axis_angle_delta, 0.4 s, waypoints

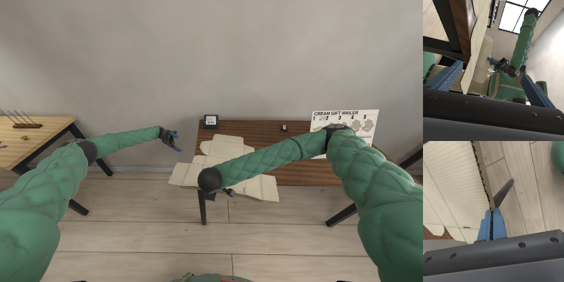R 498 -7 67, 34 -7 -94, -92 17 -35, 2. L 815 215 71, -62 -79 0, 0 0 100, 110. Base. Head 0 41. Camera 149 2 696, 74 0 -67, 0 -100 0

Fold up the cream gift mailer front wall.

right position: 2.4 -0.3 0.3; rotation: 0.14 0.97 0.21 15.0; gripper: 0.0
left position: 0.0 0.0 0.0; rotation: -0.27 0.58 0.77 0.2
base: 0.0 0.1 0.0
head: 0.5 0.1
